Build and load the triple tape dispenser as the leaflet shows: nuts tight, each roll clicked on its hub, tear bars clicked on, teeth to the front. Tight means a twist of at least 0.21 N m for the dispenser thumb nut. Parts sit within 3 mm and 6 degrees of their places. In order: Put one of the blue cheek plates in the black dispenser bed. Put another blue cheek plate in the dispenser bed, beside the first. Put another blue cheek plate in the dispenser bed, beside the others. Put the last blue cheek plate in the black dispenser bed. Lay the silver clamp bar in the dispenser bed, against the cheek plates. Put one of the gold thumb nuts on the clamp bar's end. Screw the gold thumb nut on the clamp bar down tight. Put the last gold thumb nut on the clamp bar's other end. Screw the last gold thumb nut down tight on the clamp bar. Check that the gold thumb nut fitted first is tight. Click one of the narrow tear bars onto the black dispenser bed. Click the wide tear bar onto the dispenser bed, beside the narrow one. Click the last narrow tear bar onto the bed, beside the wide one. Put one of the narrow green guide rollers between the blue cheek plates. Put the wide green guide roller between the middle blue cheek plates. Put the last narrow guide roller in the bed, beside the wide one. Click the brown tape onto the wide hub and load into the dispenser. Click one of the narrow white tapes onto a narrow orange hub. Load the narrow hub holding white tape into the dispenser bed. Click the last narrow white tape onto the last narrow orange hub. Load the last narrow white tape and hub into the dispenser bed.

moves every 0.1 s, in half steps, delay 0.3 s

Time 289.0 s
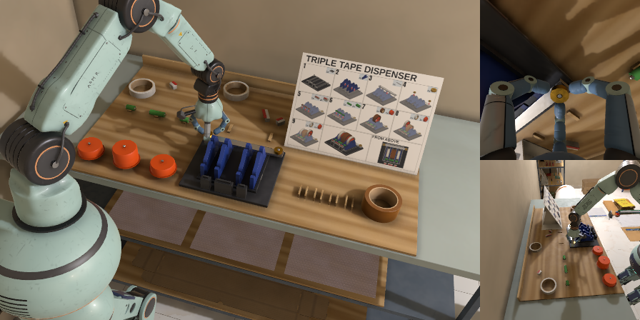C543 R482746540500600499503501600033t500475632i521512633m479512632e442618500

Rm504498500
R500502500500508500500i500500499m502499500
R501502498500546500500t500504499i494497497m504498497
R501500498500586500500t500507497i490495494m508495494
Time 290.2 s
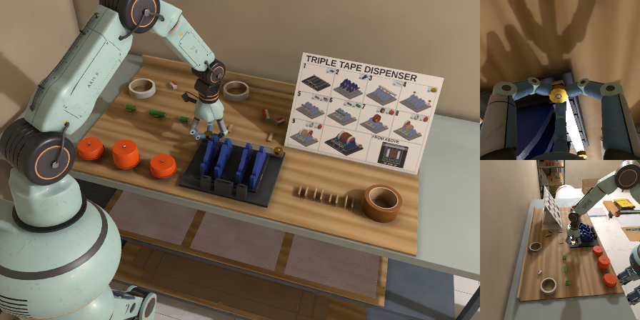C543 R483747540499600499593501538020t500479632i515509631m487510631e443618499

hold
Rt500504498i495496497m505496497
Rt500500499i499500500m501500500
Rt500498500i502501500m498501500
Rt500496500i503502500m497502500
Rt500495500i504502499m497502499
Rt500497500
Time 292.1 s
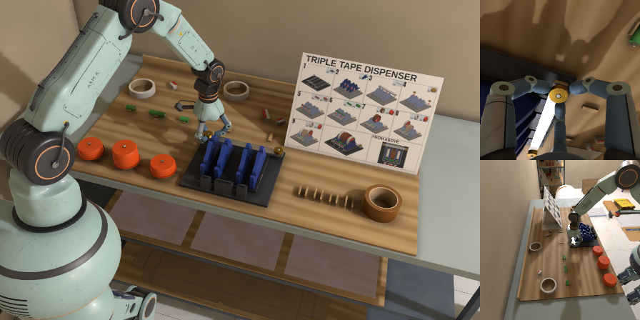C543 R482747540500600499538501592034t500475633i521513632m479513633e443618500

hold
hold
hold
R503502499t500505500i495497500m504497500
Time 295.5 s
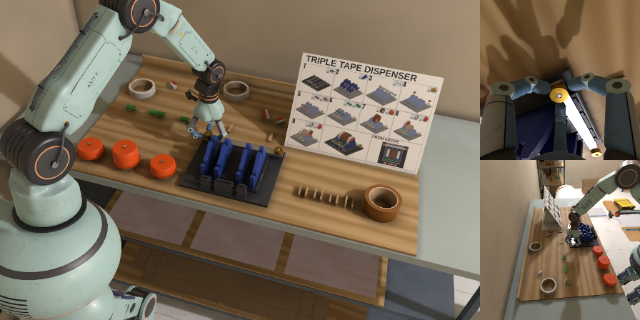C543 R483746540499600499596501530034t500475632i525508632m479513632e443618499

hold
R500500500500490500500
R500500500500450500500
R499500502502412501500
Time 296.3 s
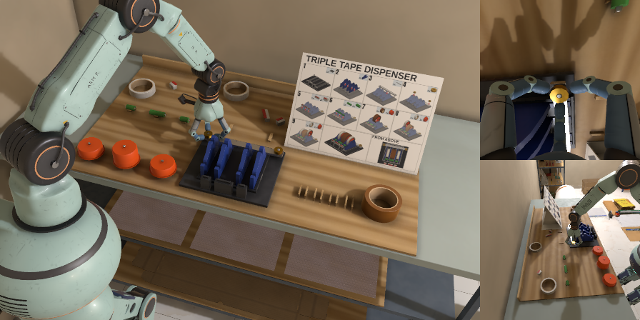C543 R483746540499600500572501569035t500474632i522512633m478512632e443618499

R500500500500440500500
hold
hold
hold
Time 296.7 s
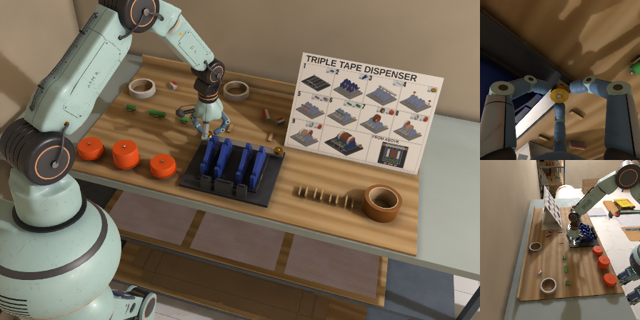C543 R482746540500600499507501600035t500474632i522512633m478512632e443618499

R501498498
Rt500505500i495498500m504498500
hold
Rt500505500
Rt500503500i496497500m504498500
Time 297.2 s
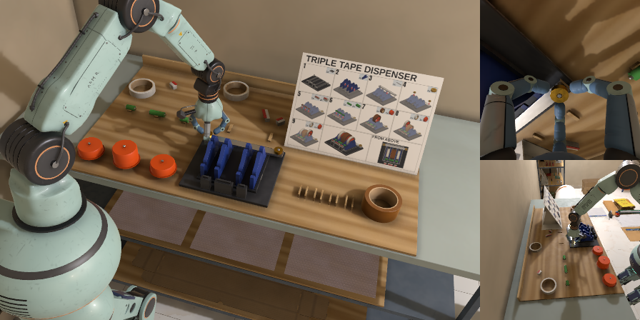C543 R482746540500600499503501600035t500474632i522512633m478512632e443618499

R500500500500508500500t500498500i500499500m504498501
R502500501500546500500
R502500501500588500500t500501499i497498498m501499499
R501500498500606500500t500505498i492496496m505497496
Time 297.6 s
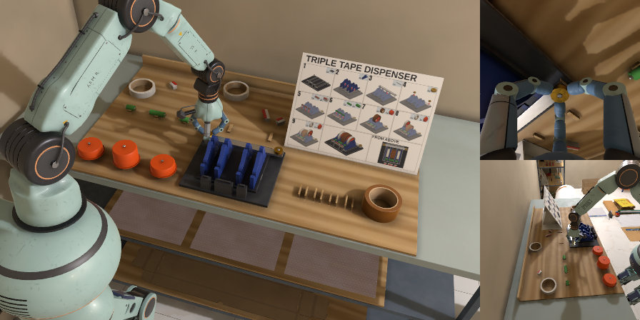C543 R482746540499600499504501600025t500479633i518510633m483510632e443618499

R501500496500608500500t500509496i488494493m509494493
R501500498498610499500t500510495i487493492m511492491
R501500498498602499500
R501498498500564500500t500508495m510493492
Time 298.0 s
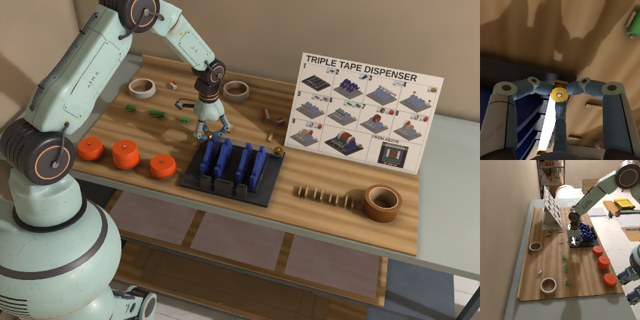C543 R483746540499600500564501577023t500479632i517509632m485510632e443618499

R501498498500524500500m510493493
R500498500500504500500
hold
Rt500507496i490494493m508495494
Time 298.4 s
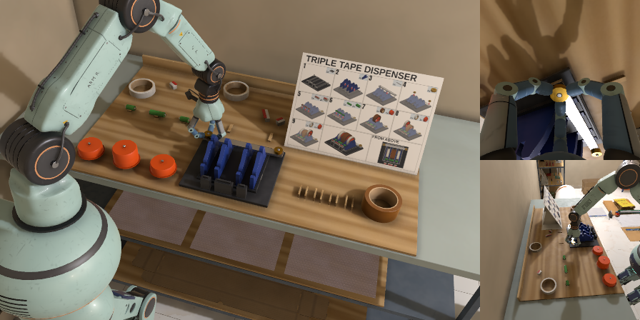C543 R483746540499600499596501528021t500480632i516509632m485509632e443618499

Rt500506497i492495495m506496496
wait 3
Rt500504497i494496496m505497496
Rt500502499i498499499m502499499
Rt500499500i501500500m499500500
Rt500497500i503502500m497502500
Rt500495500i504502500m496502500
Rt500495500i505503500m494503500
Rt500498500
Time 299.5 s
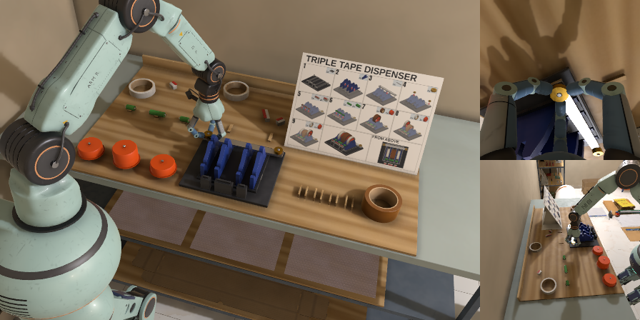C543 R483746540499600499596501528024t500478632i517510633m484510632e443618499

Rm497501500
R500502500500492500500
R500500500500454500500
R500500500502412501500
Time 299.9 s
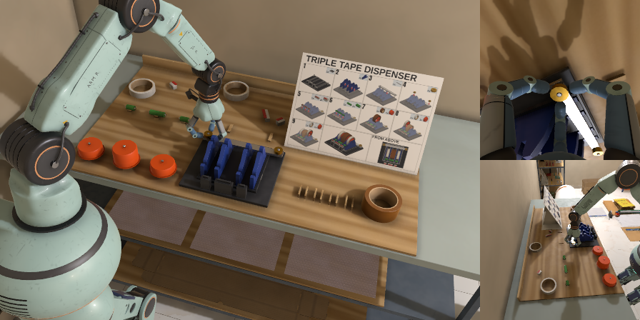C543 R483746540499600499596501528035t500474632i522512633m478513632e443618499

R499500502502394501500
R499500502500390500500
R499500502500390500500
R497500501502396501500
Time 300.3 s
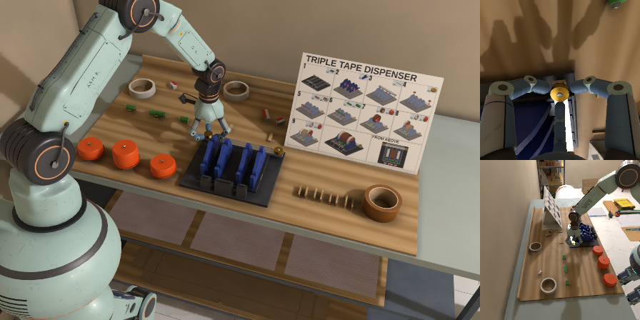C543 R483746540499600500574501567036t500474632i522513633m478513632e443618499

R500500500500436500500
hold
R500500500500498500500
hold
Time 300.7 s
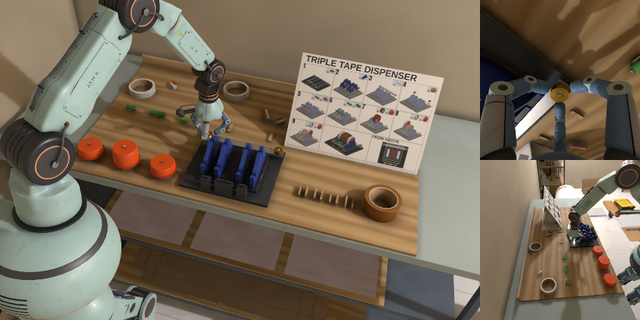C543 R482746540499600500507500600036t500474632i522513633m478513632e443618499

Rt500506500i496498500m504498500
hold
Ri496498500m504498500
Rt500498500i496497500m504497500
Rt500498500i496497500m504497500
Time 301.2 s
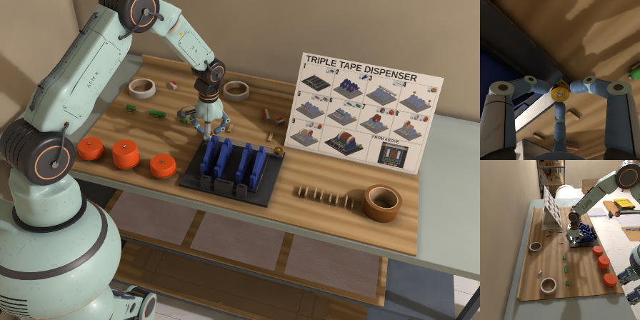C543 R482746540499600500503500600034t500475632i522513633m478513632e443618499

Ri500500499m504497500
R500500500500524500500m504498500
R501500498500568500500t500502499i496498498m503499498
R501502498500600500500t500506497i491495495m506496495
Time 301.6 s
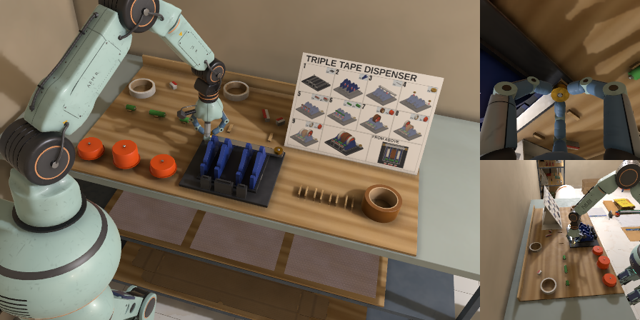C543 R482746540499600500503500600026t500478633i518510633m483510633e443618499

R501502498498612499500t500509496i487493493m510493492
R501500498498612499500t500509495i487493492m511492491
R501500498500610500500t500508496m510492492
R501500498500586500500
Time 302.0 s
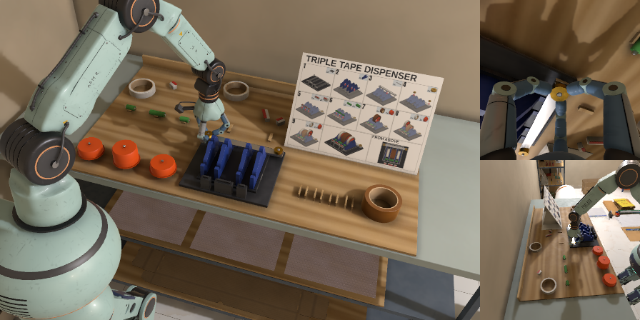C543 R483746540499600500545500589023t500479632i517509632m486510632e443618499

R501500498500542500500
R501500498500510500500t500504498i494497497m505496497
Rt500500499i499500500m501500500
Rt500498500i502501500m498501500
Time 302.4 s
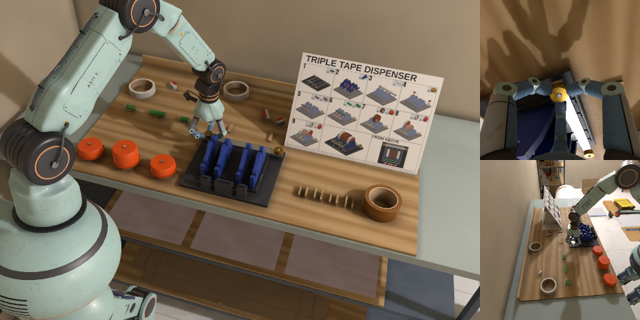C543 R483746540499600500595501532021t500480632i516509632m486510632e443618499

Rt500496500i504502500m496502500
Rt500496501i504502500m496502500
Rt500497500
Rt500499500i502502500m495502500
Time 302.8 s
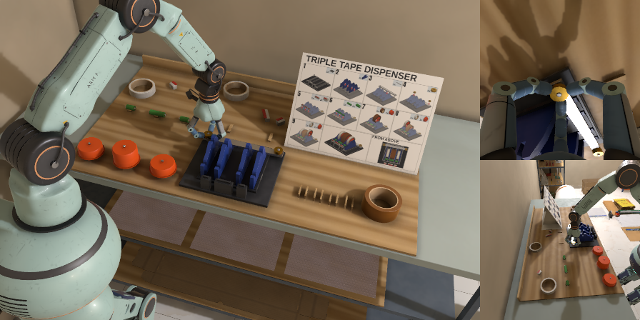C543 R483746540499600500596501528024t500478632i518510632m486511632e443618499

Rm496501500
Ri501501500
Rm498500500
R499500502500476500500
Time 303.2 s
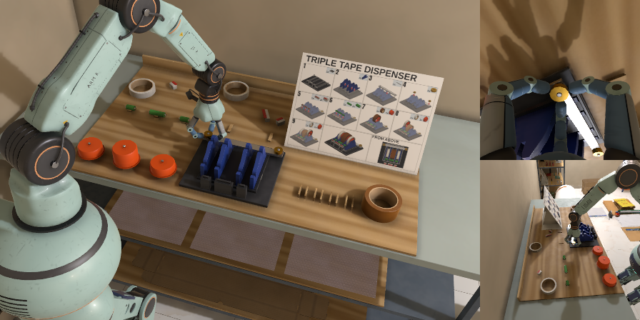C543 R483746539499600500596501528033t500474632i521512632m481513632e443618499

R499500502500430500500
R497500501500400500500
R497498501502392501500
R499498502502390501500
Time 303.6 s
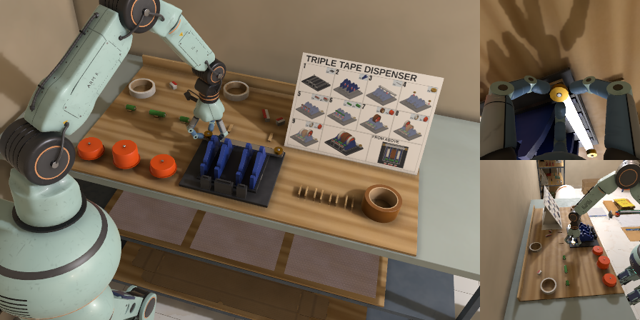C543 R483746540499600499591501542035t500475632i522512632m478513632e443618499

R502500501500390500500
R500500500500416500500
R500500500500460500500
R500500500500490500500
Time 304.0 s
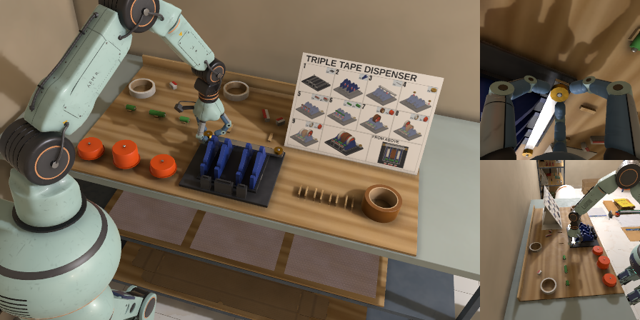C543 R482746540499600500531500595035t500475632i522512632m478513632e443618499

R500500500
hold
Rt500505501i496498501m504498501
hold
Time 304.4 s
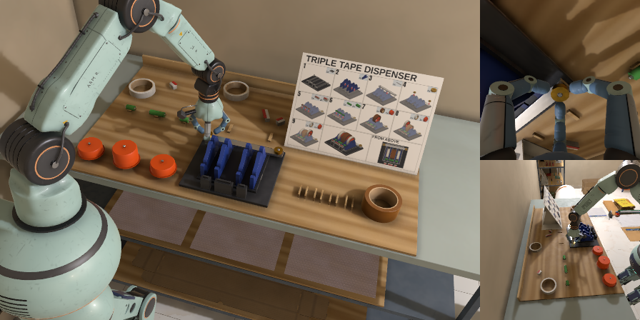C543 R482746540499600499503501600035t500475632i522512632m478513632e443618499

Rt500505500m504497500
Rt500504500i495497500m505497500
Rt500498500i498499500m505497500
Ri500500499
R500500500500508500500t500501499i497498498m502499499
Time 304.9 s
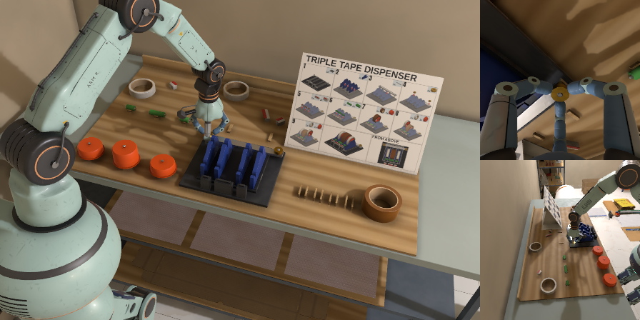C543 R482746540499600499503501600027t500479633i519511633m482511633e443618499

R500502500500546500500t500506497i492495495m506497495
R500502500500588500500t500507497i491495495m507496495
R503500499500608500500m506496496
R503500499498608499500t500506497i491496495m507496495
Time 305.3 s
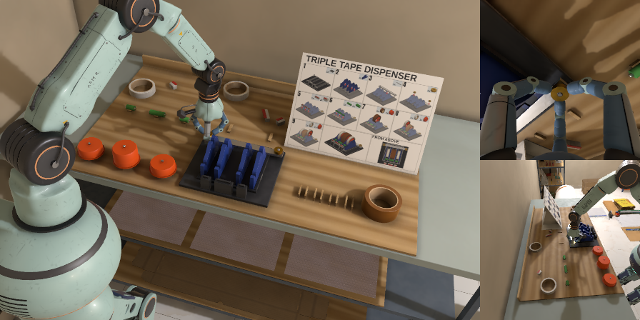C543 R482746540499600500510500600025t500478633i518510633m485509633e443618499

R501500498498610499500t500507496i490496494m508495494
R500498500500602500500t500508496i488495493m509495494
R500498500500564500500t500508495i487494492m510494493
R500498500500524500500t500507496i490495494m508495494
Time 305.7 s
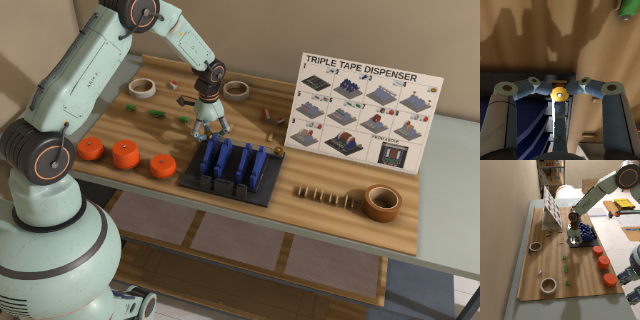C543 R483746540499600499578501563022t500479633i517509632m485508632e443618499

Rt500502499i497498499m503499499
Rt500499500i501500500m499501500
Rt500497500i503502500m498502500
Rt500495500i505503499m496503499
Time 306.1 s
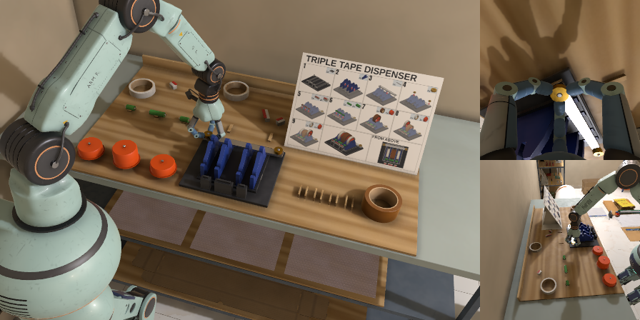C543 R483746540499600499596501528022t500480632i516509632m485508632e443618499

Rt500495500i505503499m494504499
Rt500497500i503502500m495503500
Rt500500499
R500502500500492500500t500501500
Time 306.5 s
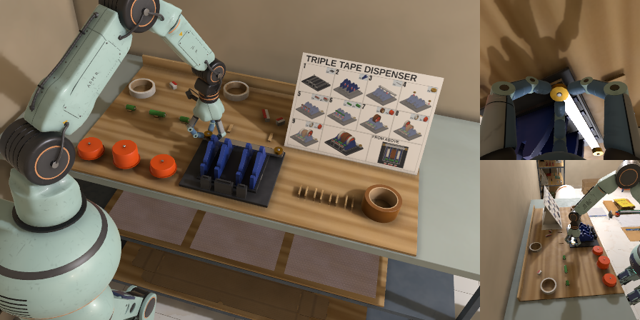C543 R483746540499600500596501528030t500475633i520511632m482510632e443618499

R500502500500454500500
R500500500500412500500
R499498502502394501500
R499500502502392501500
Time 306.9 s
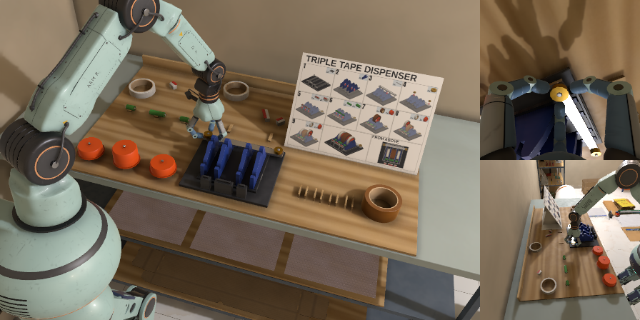C543 R483746540499600499594501535035t500474632i522513632m478512632e443618499

R500500500500390500500
R500500500500398500500
R499500502500436500500
R500500500500478500500
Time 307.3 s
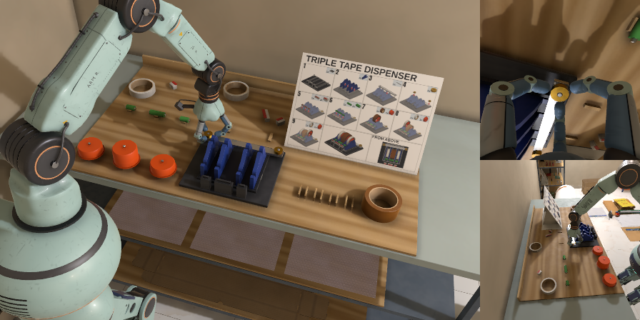C543 R483746540499600500541501591035t500474633i522513632m478512632e443618499

R500500500
hold
Rt500505500i496498500m504498500
hold
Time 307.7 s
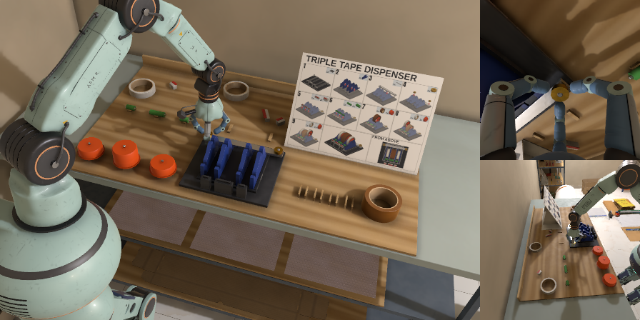C543 R482746540499600499503501600035t500474633i522513632m478512632e443618499

Rt500505500i496498500
Rt500504500i496498500m504498500
R500500500500508500500t500498500i499500500m504498500
R500500500500546500500i501500500
R500500500500588500500m504498500
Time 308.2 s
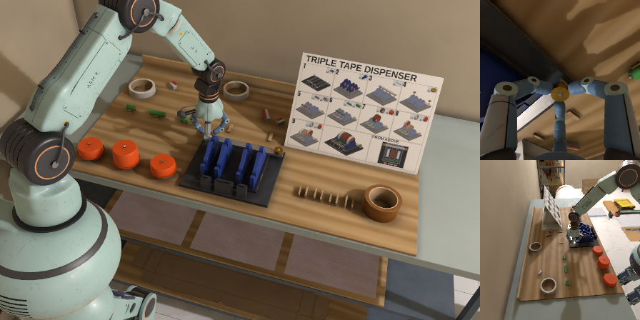C543 R482746540499600499503501600027t500479633i519511633m481511632e443618499

R501500498500606500500t500504498i495497497m504497497
R501502498498608499500t500509496i490494494m508494494
R501500498498610499500t500511494i486492491m511493491
R500500500500604500500t500510495i487493492
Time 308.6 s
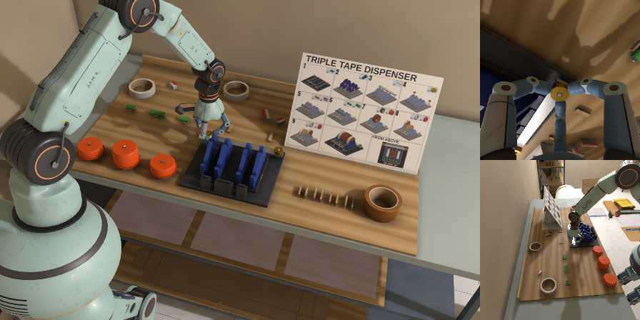C543 R483746540499600500537501593027t500477633i519511633m484510633e443618499

R500500500500564500500i488494493
Rm510493493
hold
hold
